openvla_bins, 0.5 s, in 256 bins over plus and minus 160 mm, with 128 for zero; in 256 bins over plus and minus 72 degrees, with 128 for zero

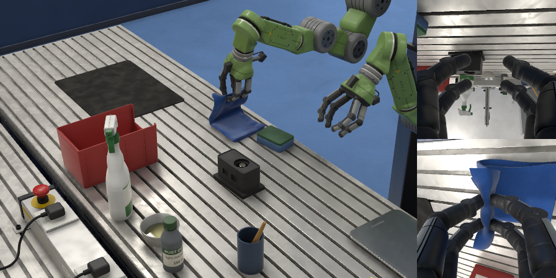R 72 -136 2045, -16 69 71, 53 66 -53, 3, tips 18 -8 147, 18 11 147, -18 9 145, -18 -10 147. L 328 -38 1787, -59 80 9, 49 44 -75, 39, tips 18 28 147, 18 -28 147, -18 -28 147, -18 28 147. Camera 1055, -3 -85 -52

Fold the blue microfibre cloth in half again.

151 172 117 148 122 136 0 128 128 128 128 128 128 128 128 128 128 128 128 128 128 128 128 128 128 80 128 128 128 128 128 128 128 128 128 128 128 128
